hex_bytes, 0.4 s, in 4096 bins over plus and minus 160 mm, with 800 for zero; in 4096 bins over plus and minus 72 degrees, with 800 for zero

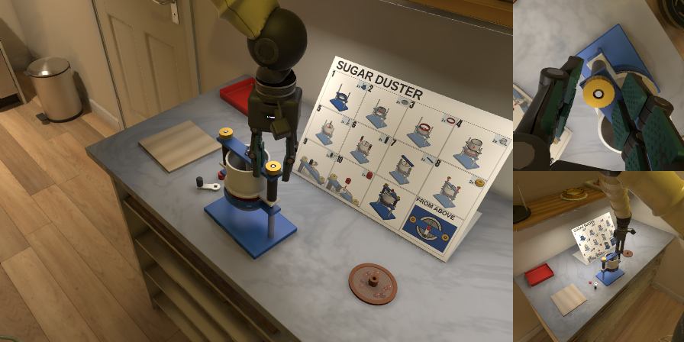R 31 467 565, 0 100 0, -98 0 21, 40. Base. Camera 680, 0 65 76, 100 0 0

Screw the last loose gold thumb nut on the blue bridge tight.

80D8007F87FC7FD294A40800800800
